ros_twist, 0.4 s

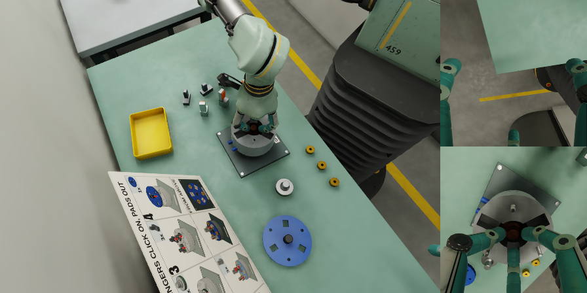R 450 -190 118, 0 0 -100, -94 35 0, 26, tips 0 -21 146, 18 10 146, -18 11 146. L 487 304 217, 0 0 -100, 0 -100 0, 142, tips 0 82 147, 71 -41 147, -71 -41 147. Base. Camera 731 3 689, -28 -34 -90, -68 73 -6

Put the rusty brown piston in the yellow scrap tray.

right_twist: {linear: {x: 0.002, y: -0.002, z: -0.037}, angular: {x: 0.00, y: 0.00, z: 0.00}}
right_gripper: {position: 0.026}
right_thumb: {thumb_x: 0.000, thumb_y: 0.000, thumb_z: 0.000}
right_index: {index_x: 0.000, index_y: 0.000, index_z: 0.000}
right_middle: {middle_x: 0.000, middle_y: 0.000, middle_z: 0.000}
left_twist: {linear: {x: 0.000, y: 0.000, z: 0.000}, angular: {x: 0.00, y: 0.00, z: 0.00}}
left_gripper: {position: 0.142}
left_thumb: {thumb_x: 0.000, thumb_y: 0.000, thumb_z: 0.000}
left_index: {index_x: 0.000, index_y: 0.000, index_z: 0.000}
left_middle: {middle_x: 0.000, middle_y: 0.000, middle_z: 0.000}
cmd_vel: {linear: {x: 0.000, y: 0.000}, angular: {z: 0.000}}
